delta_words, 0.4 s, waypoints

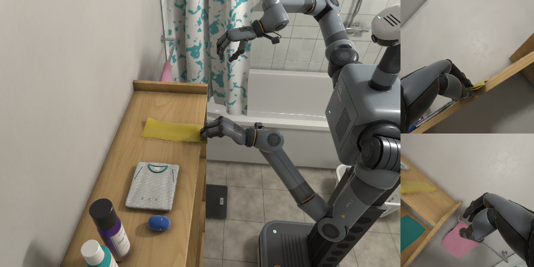R 99 589 991, -42 91 -4, -91 -42 -8, 25, tips 17 26 124, 25 67 124, 6 68 124, -14 68 121. L 16 712 703, -86 50 11, 50 86 -6, 0, tips 16 -38 125, 24 -54 126, 6 -53 126, -13 -51 122. Camera 724, 0 71 70, 100 0 0

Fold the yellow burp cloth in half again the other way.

R away 1t500499500i500500500m500500500r500500500 L right 9 up 22 near 1 tipright 2t503475491i499516494m500507496r501502500
